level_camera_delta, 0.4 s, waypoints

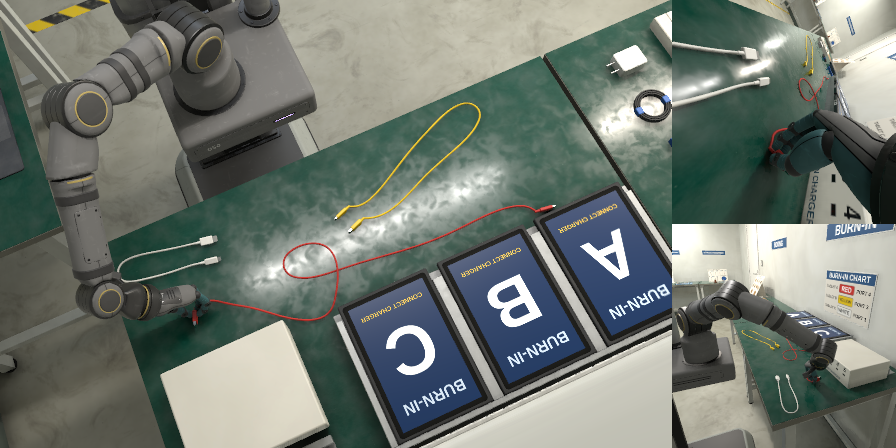R -365 1285 280, 9 97 -22, 91 0 41, 4, tips 13 31 104, 19 47 105, 6 48 104. Base. Camera 2081, -6 94 33, 100 7 0

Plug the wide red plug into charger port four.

R501502501500500500524t500489501i500514501m500510501 B500499500
